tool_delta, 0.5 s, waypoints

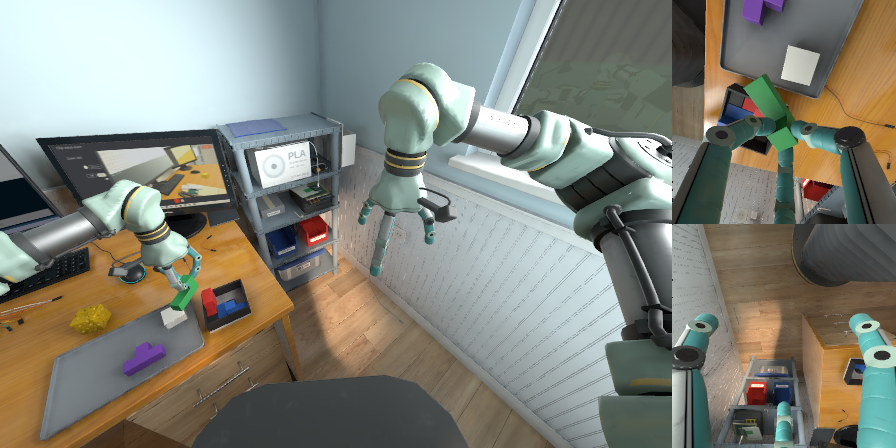R 105 297 328, 0 100 0, -100 0 -6, 142, tips 0 -82 147, 71 41 147, -71 41 147. L -400 480 377, 1 100 0, -100 1 9, 22, tips 0 17 144, 18 -9 145, -18 -8 146. Base. Camera 612, 0 62 79, 100 0 0

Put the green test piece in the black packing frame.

R500500500500500500500 L446415529502498431485t500495498i489503495m511503495 B500500499
